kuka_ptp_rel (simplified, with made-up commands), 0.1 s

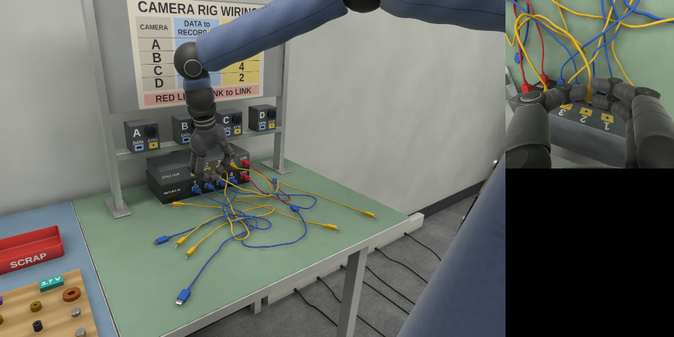R joints 102 10 -122 78 -72 4 60, 917 -72 887, 15 -22 -96, -9 97 -24, 3, tips 0 -15 159, 15 10 160, -15 12 160. Torso joints 705. Base. Camera 63 336 1296, 78 -50 -38, -53 -85 2

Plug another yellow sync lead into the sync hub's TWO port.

PTP_REL {A1 -0.09, A2 -0.23, A3 -0.02, A4 -0.80, A5 -0.01, A6 0.23, A7 -0.52}
GRIP(0.0)
